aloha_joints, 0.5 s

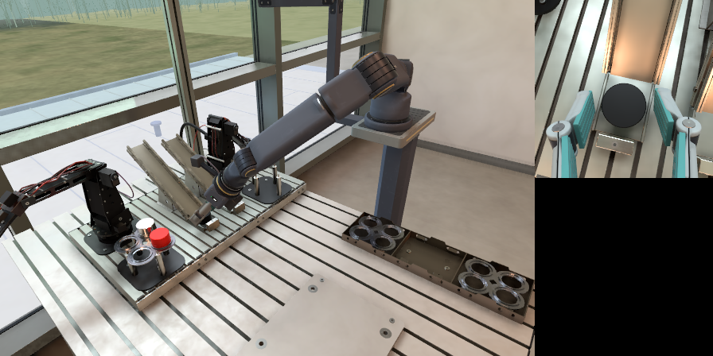R joints -19 73 -50 85 22 22 59, 624 -239 64, 17 -62 -77, -97 -26 0, 55. Camera 1016 365 571, -62 -59 -51, -66 75 -5
[-0.330, 1.283, -0.873, 1.484, 0.387, 0.379, 1.034, 0.57]

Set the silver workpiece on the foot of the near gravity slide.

[-0.336, 1.251, -0.883, 1.494, 0.377, 0.396, 1.023, 0.65]
